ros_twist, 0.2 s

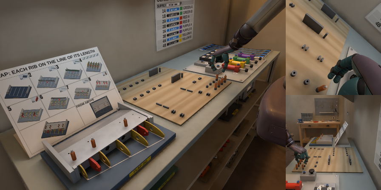R 463 -386 77, 0 -1 -100, 100 1 0, 32, tips 15 22 125, 24 69 126, 6 69 125, -10 40 66, -21 39 59. Base. Camera 76 590 444, 63 -62 -46, -72 -69 -7

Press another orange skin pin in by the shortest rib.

twist: {linear: {x: -0.005, y: 0.002, z: -0.045}, angular: {x: 0.00, y: 0.00, z: 0.00}}
gripper: {position: 0.025}
thumb: {thumb_x: 0.000, thumb_y: -0.001, thumb_z: 0.000}
index: {index_x: 0.000, index_y: 0.001, index_z: 0.001}
middle: {middle_x: 0.000, middle_y: 0.001, middle_z: 0.001}
ring: {ring_x: 0.000, ring_y: 0.000, ring_z: 0.000}
little: {little_x: 0.000, little_y: 0.000, little_z: 0.000}
cmd_vel: {linear: {x: 0.000, y: 0.000}, angular: {z: 0.00}}
